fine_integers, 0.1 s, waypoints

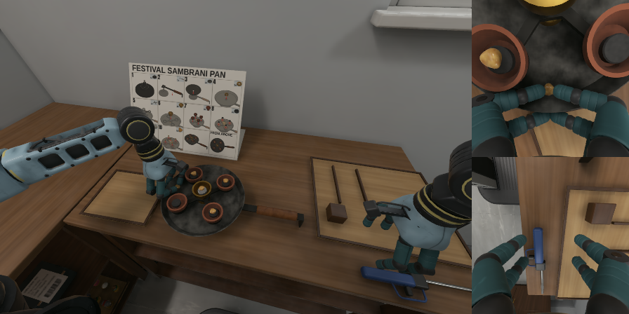R 334 -247 105, 0 0 -100, 100 4 0, 66, tips 19 -41 132, 19 41 131, -19 41 131, -19 -41 131. L 410 264 39, -3 -17 -99, -98 21 -1, 8, tips 19 10 109, 19 -13 109, -19 -8 108, -19 7 109. Base. Head 12 45. Camera 132 17 493, 69 15 -71, 21 -98 0
33360,-24711,10497,21716,22671,46,6555,1861,-4065,13151,1857,4110,13072,-1857,4114,13117,-1857,-4146,13110,40954,26411,3851,18842,-23437,1721,768,1862,1045,10870,1857,-1343,10867,-1857,-758,10850,-1857,747,10850,0,0,0,2101,7838

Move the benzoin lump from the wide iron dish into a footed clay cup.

33384,-24663,10492,21822,22662,29,6579,1861,-4078,13152,1857,4133,13073,-1857,4188,13112,-1857,-4215,13103,40041,26491,3806,19468,-22944,1764,523,1861,977,10820,1857,-1156,10810,-1857,-738,10823,-1857,727,10824,-4,3,2,2165,7841
